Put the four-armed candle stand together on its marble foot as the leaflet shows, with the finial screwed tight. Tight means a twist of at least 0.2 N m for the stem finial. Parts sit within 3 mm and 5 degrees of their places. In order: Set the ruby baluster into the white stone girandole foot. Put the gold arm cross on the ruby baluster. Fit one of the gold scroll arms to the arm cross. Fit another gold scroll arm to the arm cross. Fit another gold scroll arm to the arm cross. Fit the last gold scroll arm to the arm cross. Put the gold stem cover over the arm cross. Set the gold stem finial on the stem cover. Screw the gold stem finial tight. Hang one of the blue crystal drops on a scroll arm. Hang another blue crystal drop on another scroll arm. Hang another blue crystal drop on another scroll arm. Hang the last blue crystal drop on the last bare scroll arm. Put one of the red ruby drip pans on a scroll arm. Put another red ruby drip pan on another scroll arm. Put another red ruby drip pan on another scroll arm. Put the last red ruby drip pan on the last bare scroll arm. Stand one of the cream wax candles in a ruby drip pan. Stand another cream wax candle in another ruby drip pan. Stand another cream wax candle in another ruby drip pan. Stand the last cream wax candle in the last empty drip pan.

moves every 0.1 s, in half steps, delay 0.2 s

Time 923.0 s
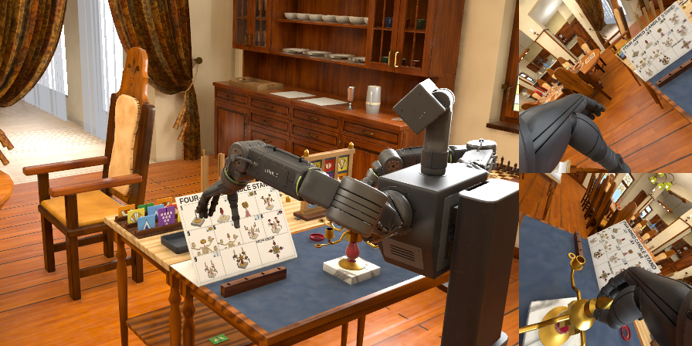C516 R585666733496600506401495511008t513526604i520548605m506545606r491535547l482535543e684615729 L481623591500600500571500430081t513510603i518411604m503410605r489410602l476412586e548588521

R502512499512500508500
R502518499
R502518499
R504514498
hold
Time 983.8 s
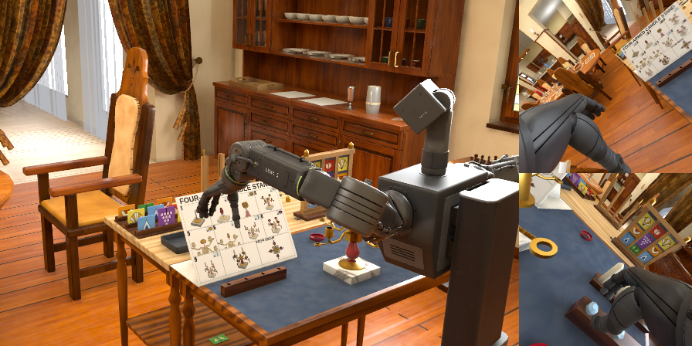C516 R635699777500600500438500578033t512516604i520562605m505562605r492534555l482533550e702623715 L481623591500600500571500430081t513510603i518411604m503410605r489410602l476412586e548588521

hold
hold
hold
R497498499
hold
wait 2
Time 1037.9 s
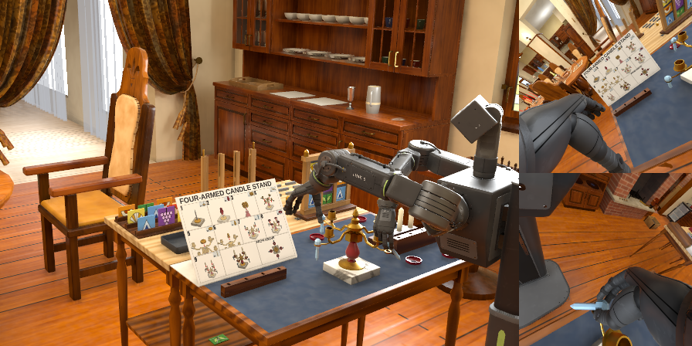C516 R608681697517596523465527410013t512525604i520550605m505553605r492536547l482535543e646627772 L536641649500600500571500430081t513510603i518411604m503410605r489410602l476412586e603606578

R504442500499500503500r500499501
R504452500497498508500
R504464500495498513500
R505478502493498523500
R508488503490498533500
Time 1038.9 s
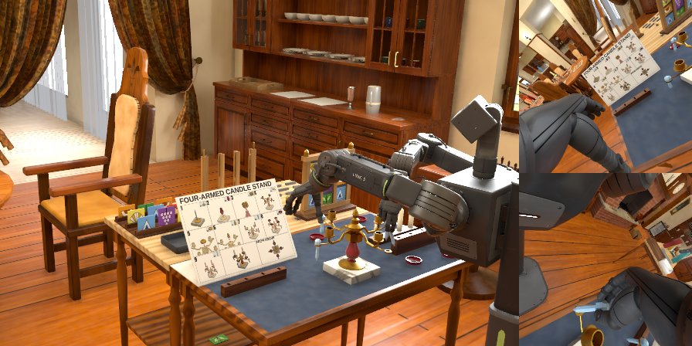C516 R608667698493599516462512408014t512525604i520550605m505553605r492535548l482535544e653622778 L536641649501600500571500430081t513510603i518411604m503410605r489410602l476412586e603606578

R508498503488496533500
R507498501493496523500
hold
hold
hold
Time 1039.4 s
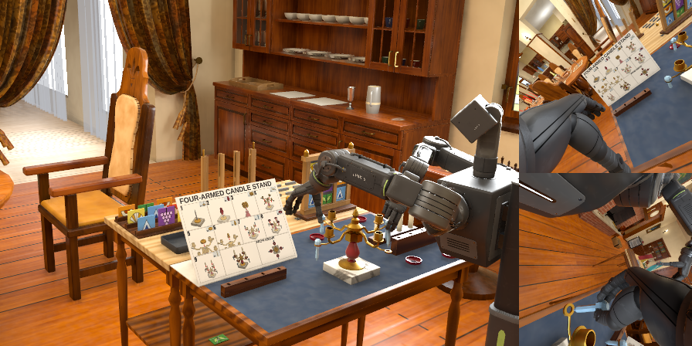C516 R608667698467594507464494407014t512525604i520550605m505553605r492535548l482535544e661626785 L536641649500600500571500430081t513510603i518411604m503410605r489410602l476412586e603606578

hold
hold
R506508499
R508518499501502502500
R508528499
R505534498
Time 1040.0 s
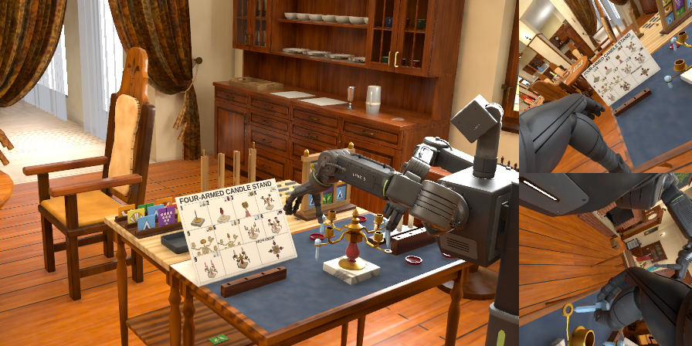C516 R608667698465594506465493407014t512525604i520550605m505553605r492535548l482535544e662627785 L536641649500600500571500430081t513510603i518411604m503410605r489410602l476412586e603606578

R504536498
R504536498t501507499r500500501l501500501
R504524498
hold
hold
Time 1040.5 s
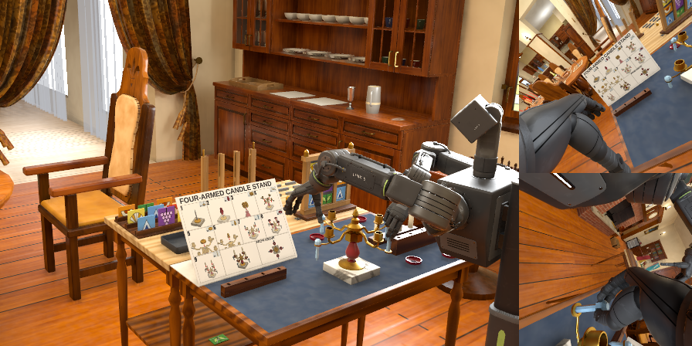C516 R608674698465593507464493407014t512525604i520550605m505553605r492535549l482534544e661632785 L536641649500600500571500430081t513510603i518411604m503410605r489410602l476412586e603606578

hold
hold
R503514501
R503530501503500501500
R503542503
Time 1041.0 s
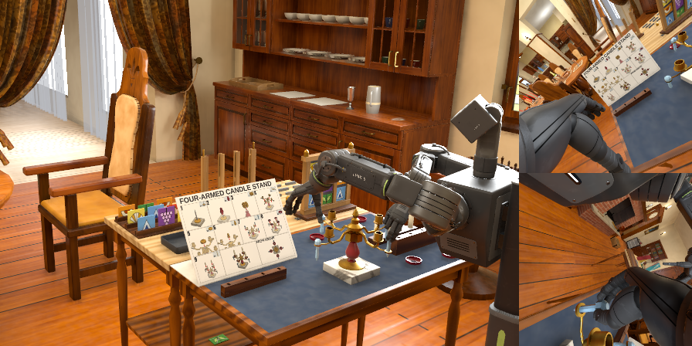C516 R608675698465593507464493407014t512525604i520550605m505553605r492535549l482534545e661633785 L536641649500600500571500430081t513510603i518411604m503410605r489410602l476412586e603606578

R503546501
R503540501
R503530501
hold
R502508499
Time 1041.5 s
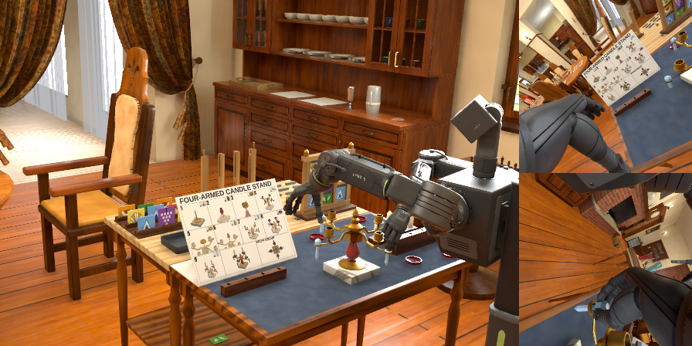C516 R608684698465593508464494407014t513525605i520550605m505553605r492535549l482535545e660638785 L536641649500600500571500430081t513510603i518411604m503410605r489410602l476412586e603606578

R502502499
hold
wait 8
Rt500505499m500497499
R503498501t500502500i500499500m500499500
Rt500499500i500501500m500501500
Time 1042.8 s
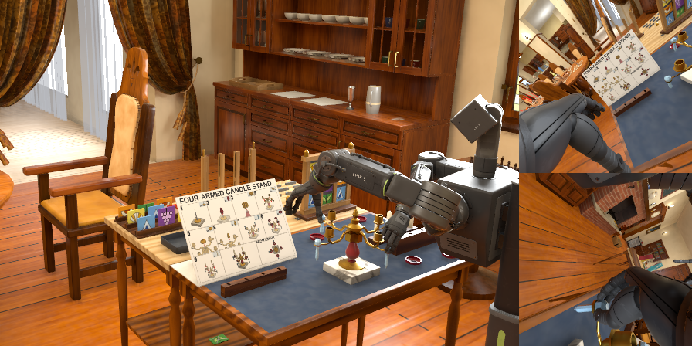C516 R608685698465593508464494407014t513525604i520550605m505553605r492535549l482535545e660640785 L536641649500600500571500430081t513510603i518411604m503410605r489410602l476412586e603606578

Rt500499500i500502500m500501500
R503494501t500498500i500503500m500502500
R504488500t500497500i500503500m500502500
R508480499t500494500i500507500m500505500r500500501l500500501
R511472500t500490500i500512500m500510500r500498502l500499503
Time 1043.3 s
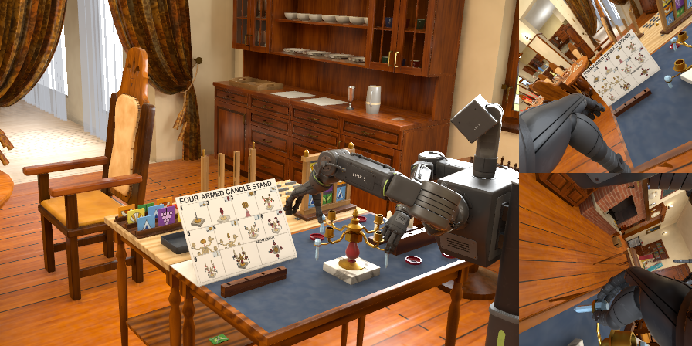C516 R608685698465593508464494407017t512524605i520552605m505555605r492535549l482535545e660640785 L536641649500600500571500430081t513510603i518411604m503410605r489410602l476412586e603606578

R516462506498500495500t500486500i500516500m500515500r500499504l500499503
R526460519497500488500t500483500i500518500m500517500r500499504l500499503e527454517
R539464548496500480500t500484500i500516500m500516500r500500503l500499502
R553476575495500474500m500510500
R562492597493500470500r500500501l500500501
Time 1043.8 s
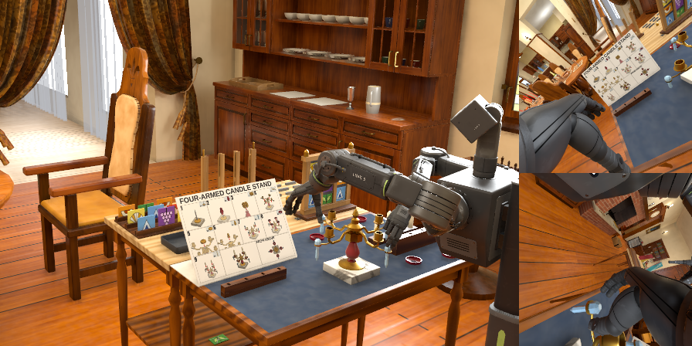C516 R610679699467594507464494407049t512509605i520570606m505570606r492534553l482533548e662635786 L536641649500600500571500430081t513510603i518411604m503410605r489410602l476412586e603606578

R566510606492498466500l500500501
R566524611493498464500
R564534612493498464500r500500501
R564542612494500472500
R568548610496500482500
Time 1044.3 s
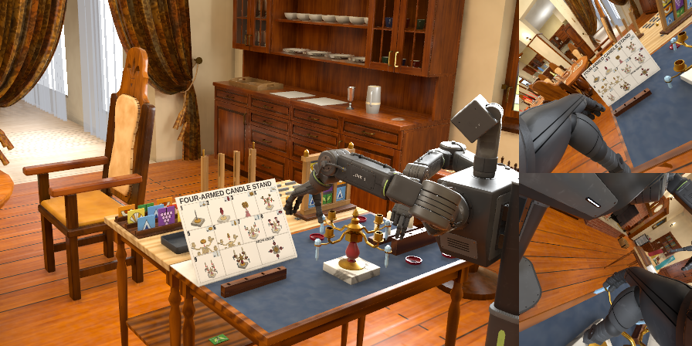C516 R622678717486599503463498407069t512498605i520580606m505580606r492534555l482533550e683633795 L536641649500600500571500430081t513510603i518411604m503410605r489410602l476412586e603606578

R569558607500500489500e619530502
R567568602e609524496
R561576598
R554584592
R547594582
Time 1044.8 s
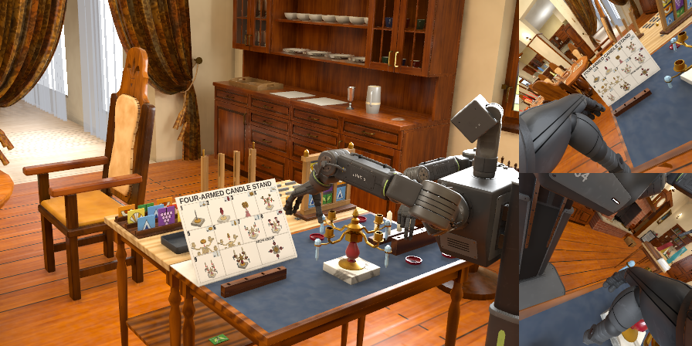C516 R635688739499600500463500407069t512498605i520580606m505580606r492534556l482533550e707639797 L536641649500600500571500430081t513510603i518411604m503410605r489410602l476412586e603606578

R542602571
R530600553
R520590535
R510562518
hold
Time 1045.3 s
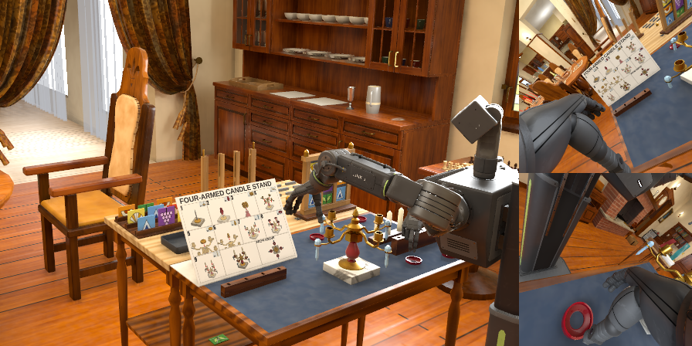C516 R644707755500600500463500407069t512498605i520580606m505580606r492534556l482533550e720646794 L536641649500600500571500430081t513510603i518411604m503410605r489410602l476412586e603607579

hold
hold
hold
hold
hold
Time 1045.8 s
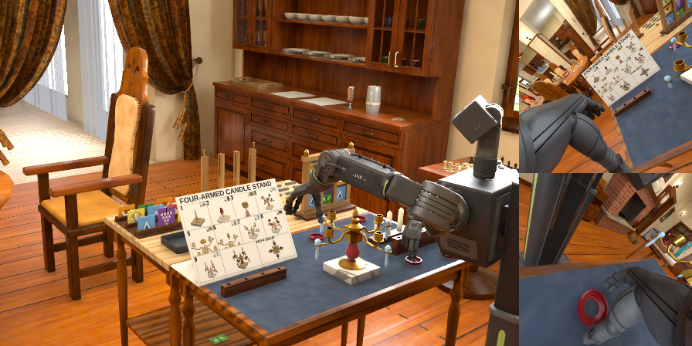C516 R645715758500600501463501407069t512498605i520580606m505580606r492534556l482533550e720649794 L536641649500600500571500430081t513510603i518411604m503410605r489410602l476412586e603607579

R500498500
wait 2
R501510497
R502522495498500501500
R504530494
R505532496e491508500
R503522497
R502512499500500500500
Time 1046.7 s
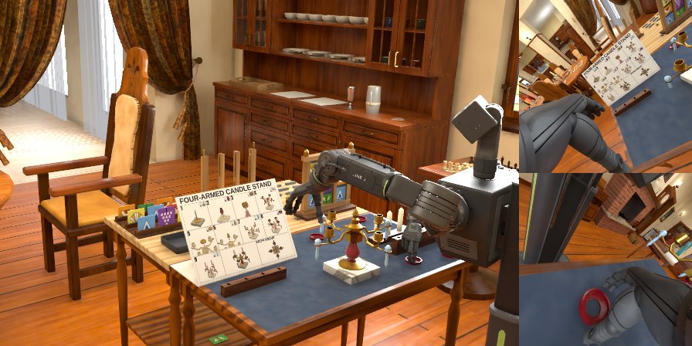C516 R645718757500600500463500407069t512498605i520580606m505580606r492534556l482533550e719650794 L536641649500600500571500430081t513510603i518411604m503410605r489410602l476412586e603607579

hold
hold
hold
Rt500501500i500499500m500498500
Rt500507500i500493500m500492500
R500498500t500510500i500489500m500489500
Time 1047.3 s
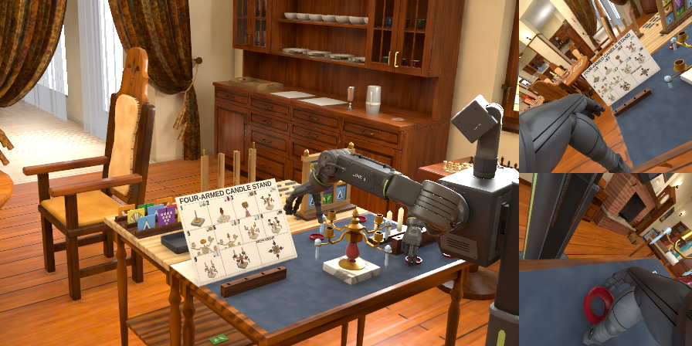C516 R645721757500600500463500407069t512498605i520580606m505580606r492534556l482533550e718650794 L536641649500600500571500430081t513510603i518411604m503410605r489410602l476412586e603606578

Rt500510500i500490500m500489500
Rt500509500i500497500m500495500
Rt501500500i500501500m500499500
R502500499t501506500i500498500m500497499r500500499l500500499
R502498499t501511499i499494499m500493498r500500497l501500498
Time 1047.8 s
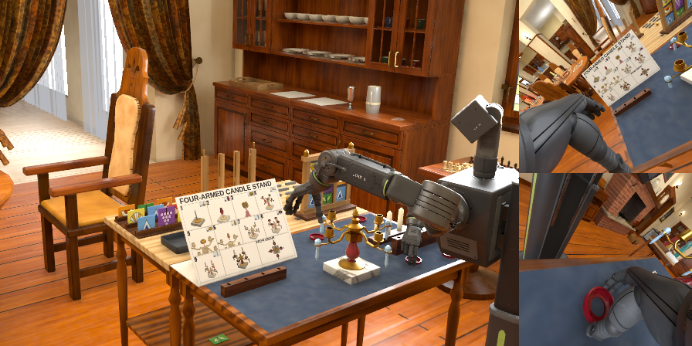C516 R645721757500600500463500407052t512506605i520571606m505571606r492534556l482533550e718650794 L536641649500600500571500430081t513510603i518411604m503410605r489410602l476412586e603606578

R502486499t500514499i499492499
R502468499t500515498i499492499m500492498l501500498
R501444497t500516499i500492500m500491499r500500498l500500498
R498422495r500500498
R488398483r500500498l500500498
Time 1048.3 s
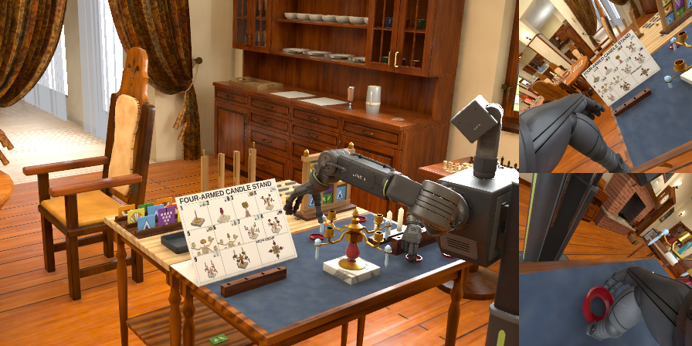C516 R645718757500600500463500407051t513506605i520570605m505569605r492534553l483533547e719650794 L536641649500600500571500430081t513510603i518411604m503410605r489410602l476412586e603606578

R477380473
R464374459r500500498l500501498e464456512
R456378449e445454513
R446384436r499500498e426452515
R440392428
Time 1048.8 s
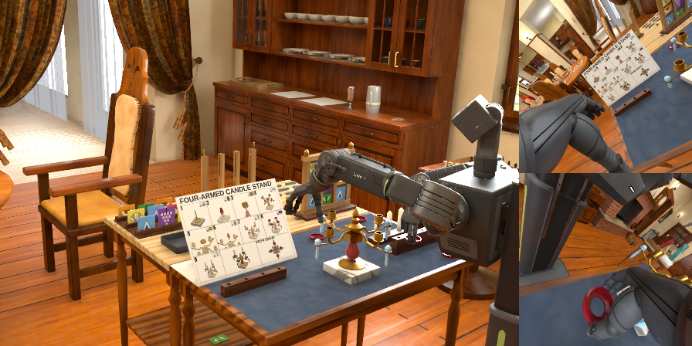C516 R640696752500600500463500407051t513506605i520570606m505569605r492534550l482533545e718643795 L536641649500600500571500430081t513510603i518411604m503410605r489410602l476412586e603606578

R433400418
R426408412r500501499l500501499
R420420408
R417432405e371452480
R413444403e368452468
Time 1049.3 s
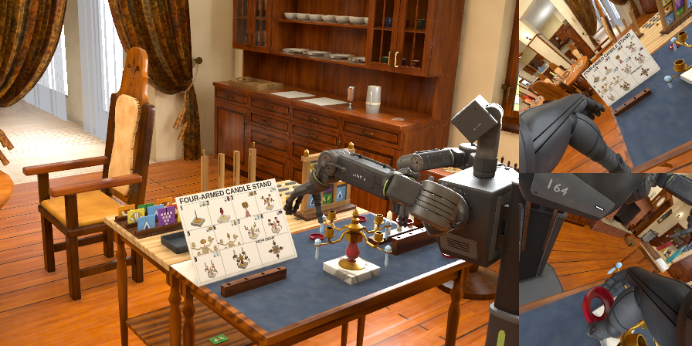C516 R627675737500600500463500407051t513506605i520569606m505569605r491534548l482534544e699634797 L536641649500600500571500430081t513510603i518411604m503410605r489410602l476412586e603606578

R413458401e370458459
R412476399r500501499e373472451
R416496404e382484445
R433518422e407498452
R454534446
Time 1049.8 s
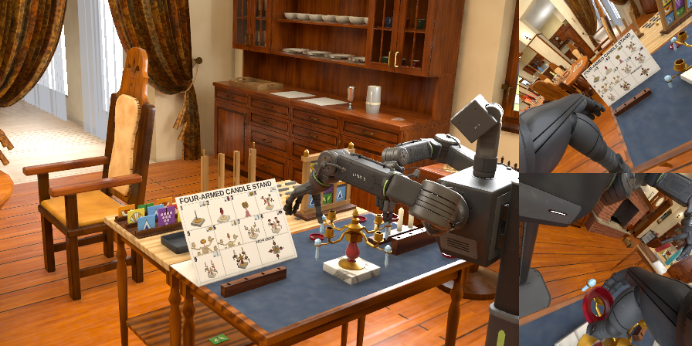C516 R609666717501600500464501407051t513506605i521569606m505569605r492535547l482535543e673625790 L536641649500600500571500430081t513510603i518411604m503410605r489410602l476412586e603606578

R476530469
hold
R498508496
hold
hold
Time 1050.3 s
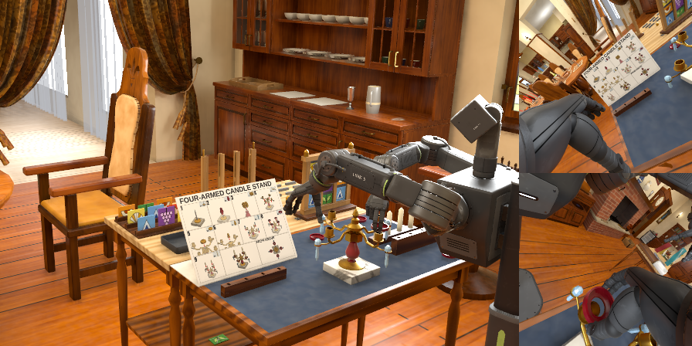C516 R601670708500600500463500407051t513506605i521569606m505569605r492535547l482535543e659625784 L536641649500600500571500430081t513510603i518411604m503410605r489410602l476412586e603606578

hold
R501508502
R499516503497502499500
R498524501
R500528500
R503532501500500500500
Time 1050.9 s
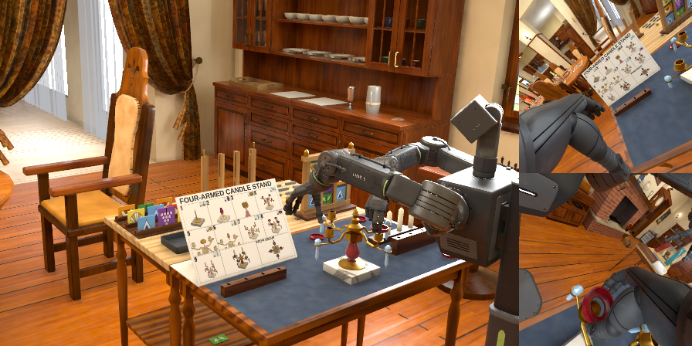C516 R600672708500600500463500407051t513506605i521569606m505569605r492535547l482535543e659626784 L536641649500600500571500430081t513510603i518411604m503410605r489410602l476412586e603606578

R503534503
R505526502
hold
hold
hold
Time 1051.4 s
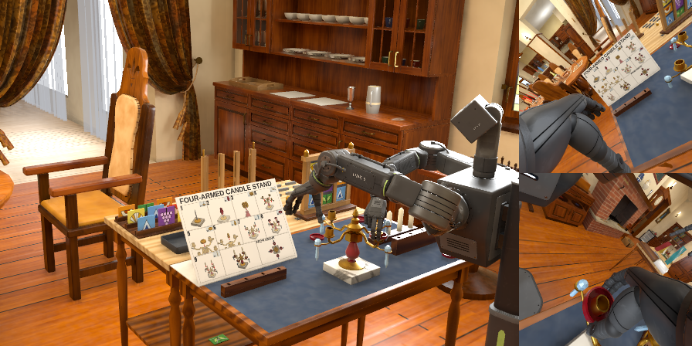C516 R600678709501600499463499407051t513506605i521569606m505569605r492535547l482535543e659630784 L536641649500600500571500430081t513510603i518411604m503410605r489410602l476412586e603606578

R503500501
hold
Rt500508500i499496500m500496500
R504500498t501500500i500499500m500499500
R504500498t500499500i500501500m500501500
Rt500499500i500502500m500502500
R504496500t500499500i500503500m500503500
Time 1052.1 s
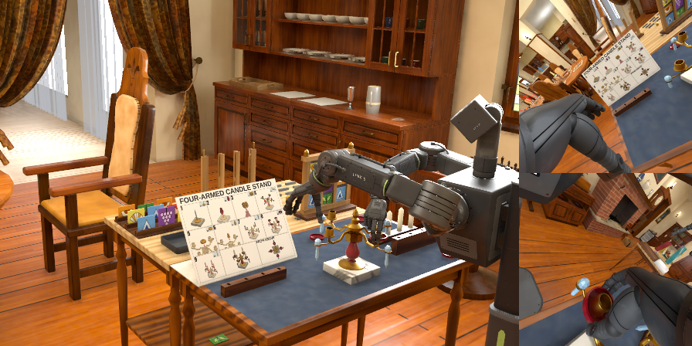C516 R600679709501600499463499407052t513505605i520570606m505569606r492535547l482535543e659631784 L536641649500600500571500430081t513510603i518411604m503410605r489410602l476412586e603606578

R504488500t500498500i500503500m500503500
R503476501t500493500i500509500m500510500r500500502l500500501
R502462499t500495500r500499503l500498504
R505450502r500498504e504470498
R515440509r500499505l500499502
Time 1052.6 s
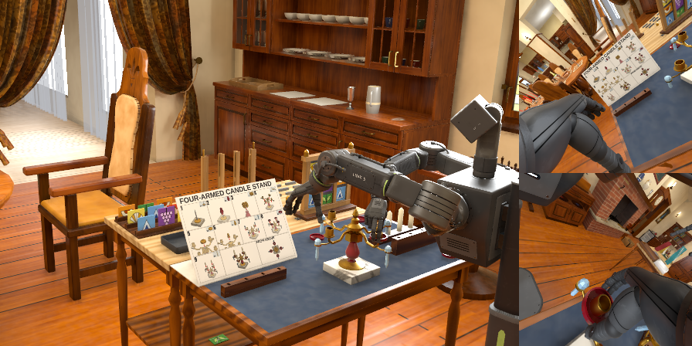C516 R600677709501600499463499407065t513499605i521577606m505577606r492535548l482535544e659629784 L536641649500600500571500430081t513510603i518411604m503410605r489410602l476412586e603606578

R535444526i499500500l500500501
R561458545r500500503l501500501
R585482565
R604506579r500500502l500500501e622514553
R615526587l500500501e637524549
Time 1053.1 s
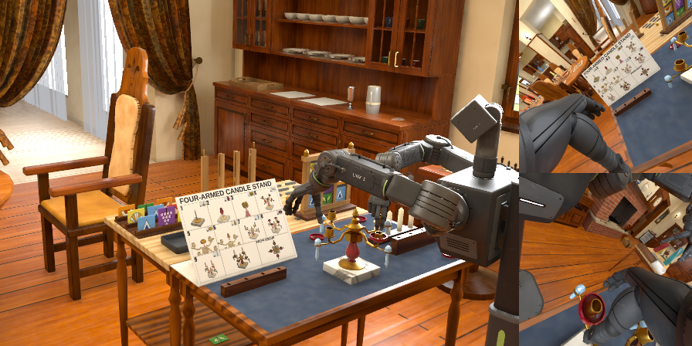C516 R604668712500600499463499407070t513498605i520580606m505581606r492534554l482533547e665625787 L536641649501600500571500430081t513510603i518411604m503410605r489410602l476412586e603606578

R617542588l500500501e649534541
R617552586l500500501e653542529
R614558585l500500502e655542515
R611560584e656540501 Le498498501
R611564584501502497500e658536487
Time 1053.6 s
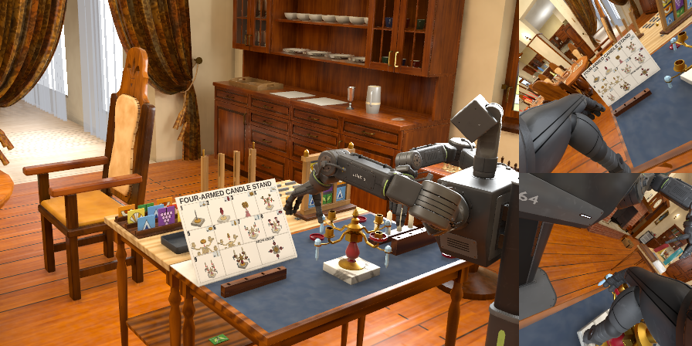C516 R626672729499600499463499407070t513498605i520580606m505581606r492534556l482533549e692630796 L536641649501600500571500430081t513510603i518411604m503410605r489410602l476412586e603606578

R611566584501506497500
R612572582501512497500
R612574580502516499500
R613576577502518499500
R611578578502518499500
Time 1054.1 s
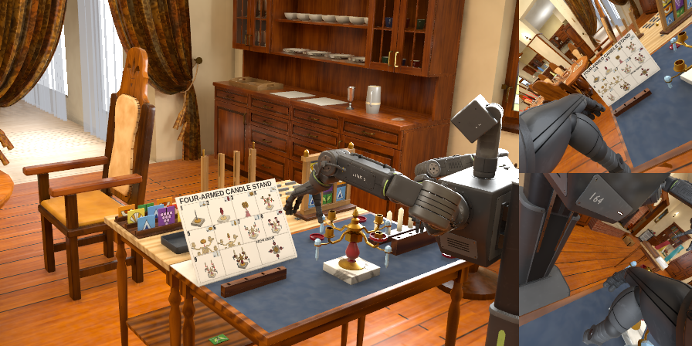C516 R648685746500600499460499408070t513498605i520580606m505581606r492534556l482533550e724638793 L536641649500600500571500430081t513510603i518411604m503410605r489410602l476412586e603606578

R608578581501518497500
R605582580501518497500
R603584579503518497500
R593582568504518498500
R577574556504514498500
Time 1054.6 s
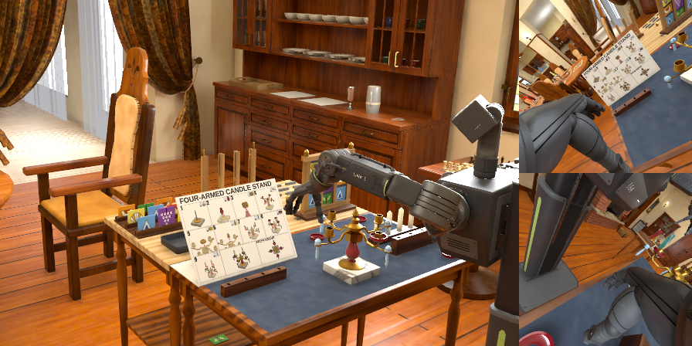C516 R669701763499600498448498414070t513498605i520580606m505581606r492534556l482533550e750639780 L536641649500600500571500430081t513510603i518411604m503410605r489410602l476412586e603606578

R554558538502510499500
R529534522502506499500
hold
R505504502
hold
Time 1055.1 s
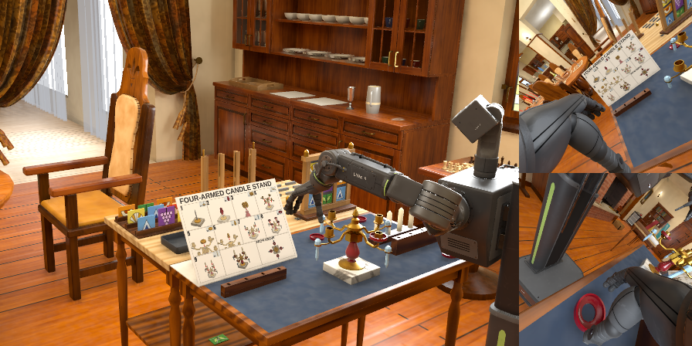C516 R683714773499600499441499420070t513498605i520580606m505581606r492534556l482533550e757638773 L536641649500600500571500430081t513510603i518411604m503410605r489410602l476412586e603606578

hold
R501514497
R498528496
R498536496
R499534498
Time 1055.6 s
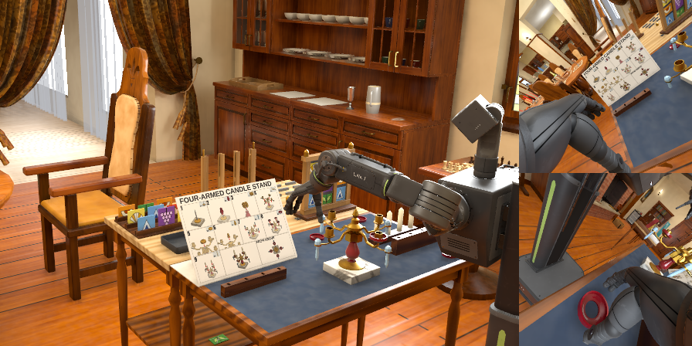C516 R683715774500600500440500420070t513498605i520580606m505581606r492534556l482533550e757638773 L536641649500600500571500430081t513510603i518411604m503410605r489410602l476412586e603606578

R501522497
hold
hold
hold
hold
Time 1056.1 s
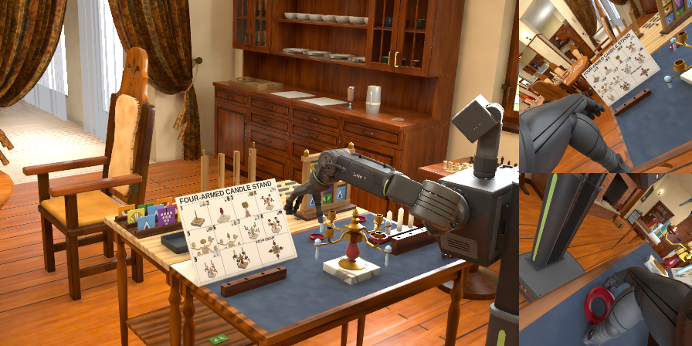C516 R683721773500600500440500420070t513498605i520580606m505581606r492534556l482533550e755639775 L536641649500600500571500430081t513510603i518411604m503410605r489410602l476412586e603606578

Rt500505500i500496500m500495500
Rt500511500i500490500m500490500
Rt500511500i500490500m500489500
Rt500510500i500490500m500488500
Rt500503500i500501500m500499500
Rt500509500i500499500m500498499r500500498l501500498
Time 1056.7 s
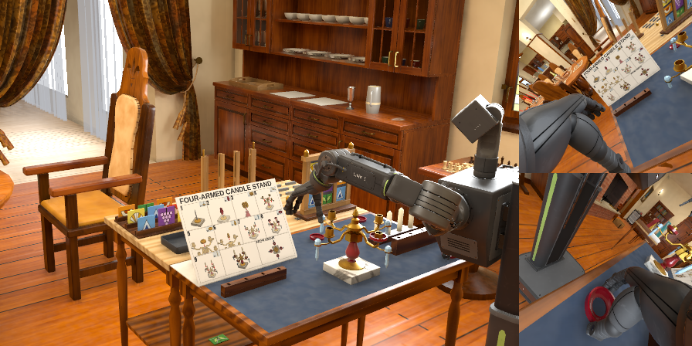C516 R683721773500600500440500420054t513506605i520572606m505573606r492534556l482533550e755639775 L536641649500600500571500430081t513510603i518411604m503410605r489410602l476412586e603606578

Rt501516499i500496500m500496499
R500498500t501514499i500494500r500500497
R499484498t501515498i499492499m500492499l501500498
R499466498i499491499r500500498
R496444495r500500498l500500498
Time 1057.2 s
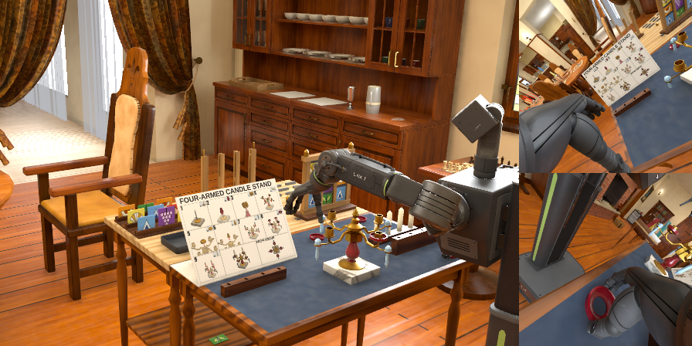C516 R683721773500600500440500420052t513509605i520573606m505573605r492534553l482533548e755639775 L536641649500600500571500430081t513510603i518411604m503410605r489410602l476412586e603606578

R488426492r500500498l500500498
R468410488
R448400481r500500498l500500498
R428400475499504498500
R415402472499512498500
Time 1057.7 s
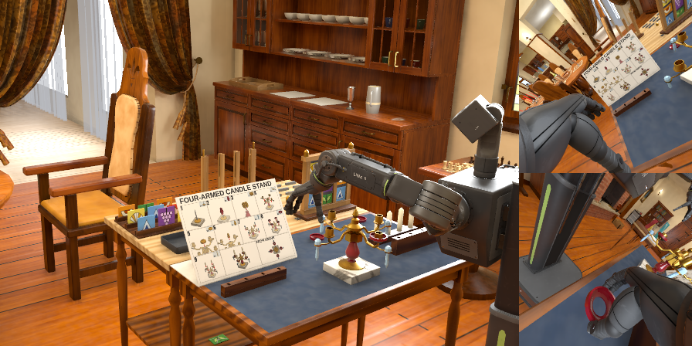C516 R680708772500600500440500420051t513508604i520572605m505572605r492534551l482533546e757637773 L537641649500600500571500430081t513510603i518411604m503410605r489410602l476412586e603606578

R407410467500522500500r500501498l500501499
R402416462500532500500
R395422461499538503500
R391426461499540503500e423492554 Le498500501
R386430460499540503500
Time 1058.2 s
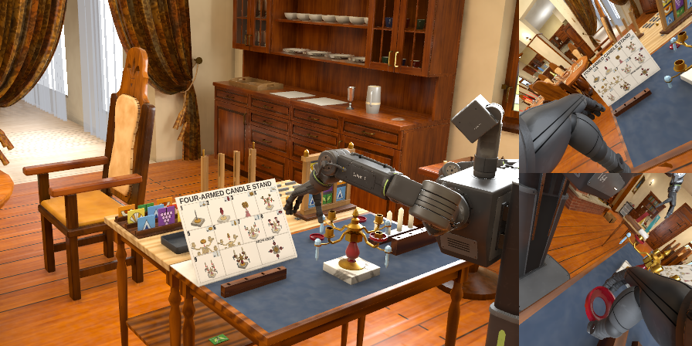C516 R662689766501600501430501428051t513508604i520572605m505572605r492534548l482534544e750638779 L536641649500600500571500430081t513510603i518411604m503410605r489410602l476412586e603606578

R385434463499542503500r499501499l500501499
R385440461499542503500
R383444462501542502500
R380450461501542502500
R379456459501542502500e358464530
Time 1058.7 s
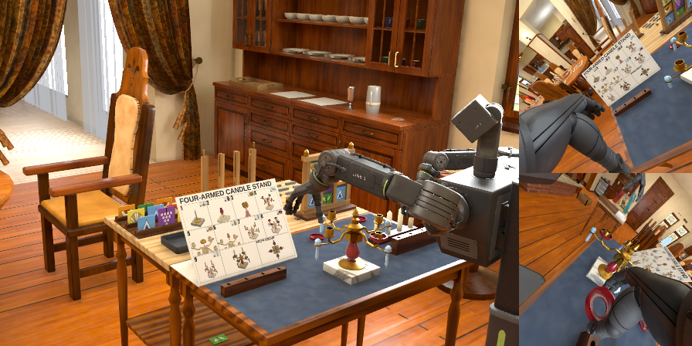C516 R639676759501600500413501451051t513508604i520572605m505572605r491535547l482535543e732635791 L536641649500600500571500430081t513510603i518411604m503410605r489410602l476412586e603606578

R379468459500540504500e359462516
R385480463500538504500e365472507
R409502472500532504500e393484499
R437518480501524502500e423500499
R467520488501516502500e455506498
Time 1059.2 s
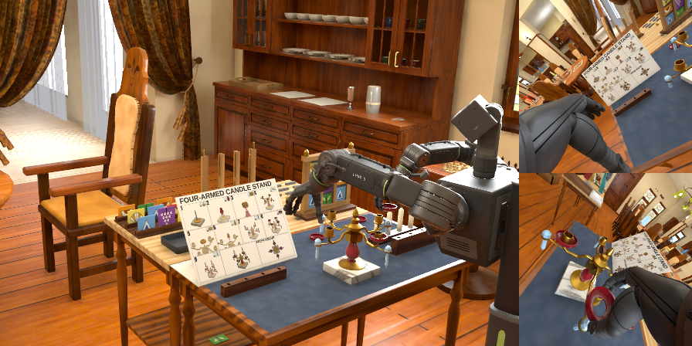C516 R615669751501600500403501477051t513508604i520572605m505572605r491535547l482535543e703629796 L536641649500600500571500430081t513510603i518411604m503410605r489410602l476412586e603606578

R485514496e480504500
hold
hold
hold
hold
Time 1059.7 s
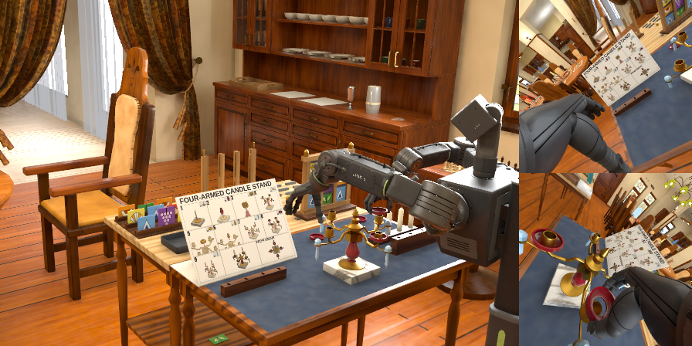C516 R608672749501600500401501486051t513508604i520572605m505572605r491535547l482535543e693629796 L536641649500600500571500430081t513510603i518411604m503410605r489410602l476412586e603606578

R504506500503500503500
R506512499506500504500
R506520499
R505526498
R502532499
R503534501
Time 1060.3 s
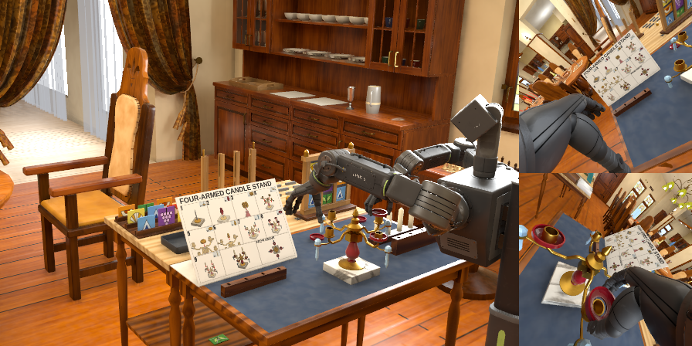C516 R609675749499600503401499486051t513508604i520572605m505572605r491535547l482535543e693630796 L536641649500600500571500430081t513510603i518411604m503410605r489410602l476412586e603606578

R501526502
hold
hold
hold
hold
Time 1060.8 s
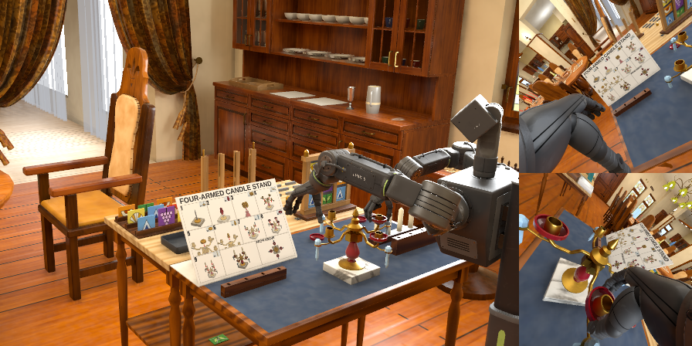C516 R609679750499600503401499486051t513508604i520572605m505572605r491535547l482535543e693633796 L536641649500600500571500430081t513510603i518411604m503410605r489410602l476412586e603606578

Rt500508500i500496500m500497500
Rt500501500i500500501m500500501
Rt500499500i500501500m500501500
Rt500499500i500502500m500502500
R503492501t500498500i500502499m500502499
R503482501t500498500i500503500m500503500
R504470500t500492500i500507500m500507500r500500502l500499503
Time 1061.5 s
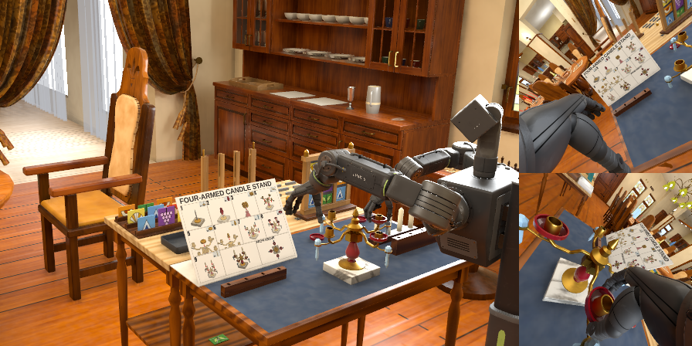C516 R608679750499600503401499486055t513506604i520573605m505573606r491535547l482535543e693633796 L536641649500600500571500430081t513510603i518411604m503410605r489410602l476412586e603606578

R504460500t500493500m500506500r500499503
R506458513500504500500r500499506l501499505
R505462531500512500500
R505474561500522500500l500500502
R505490592500530500500r500499502l500500501
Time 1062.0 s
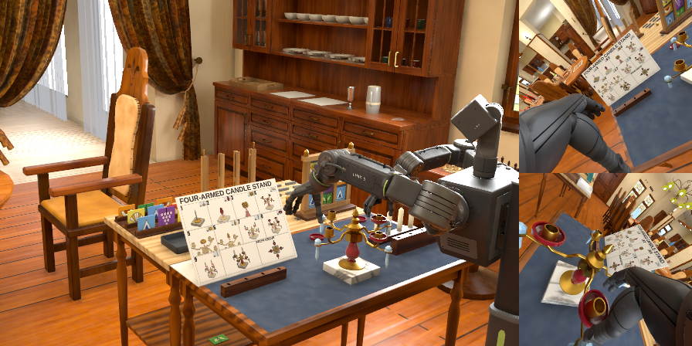C516 R609674750499600503401499486070t513498604i520580605m505580605r491534550l482534546e694630796 L536641649500600500571500430081t513510603i518411604m503410605r489410602l476412586e603606578

R504506614500536500500r500500502l500500501
R505516627500540500500e539508500
R505526631500542500500r500500501l500500501e535510500
R506532633500542500500
R507538635500544500500
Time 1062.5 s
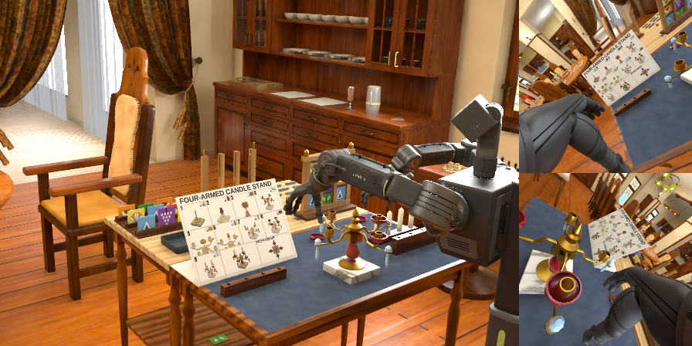C516 R609672768500600502400500506070t513498604i520581605m505581605r491534555l482534549e701630797 L536641649500600500571500430081t513510603i518411604m503410605r489410602l476412586e603606578

R508542632500544500500
R508546632500544500500
R507548630501542502500
R507550630501542502500
R506552628503542501500e486516502
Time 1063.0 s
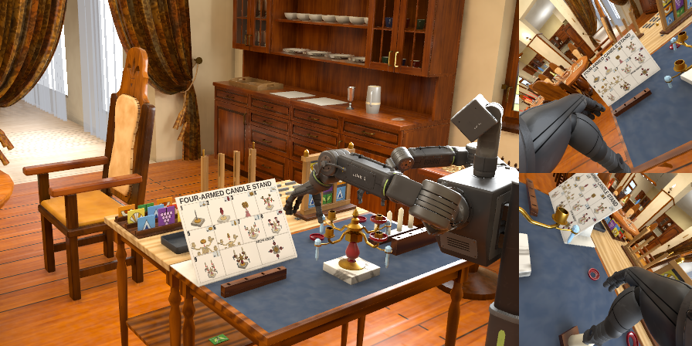C516 R610680795501600501406500535070t513498604i520581605m505581605r491534555l482533549e706634797 L536641649500600500571500430081t513510603i518411604m503410605r489410602l476412586e603606578

R506552628503544501500
R505554627503544501500
R505554627501544502500
R508556628501542502500
R507560626501542502500
